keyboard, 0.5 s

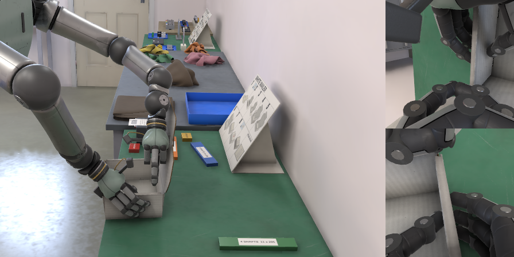R -123 718 1275, 74 67 1, 3 -2 -100, 5, tips 0 -13 141, 23 8 144, 0 10 145, -23 11 145. L -85 632 1278, 2 79 -62, -3 62 79, 0, tips 0 13 141, 23 39 44, 0 5 147, -23 40 39. Base. Camera 758, 1 35 94, 100 -4 0

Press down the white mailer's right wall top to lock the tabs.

R> x5 thumb 0 7 -3 index 0 -5 -2 middle 0 -6 -2 ring 0 -6 -2 L> a4 f13 w1 thumb 0 -1 0 ring 0 1 -1
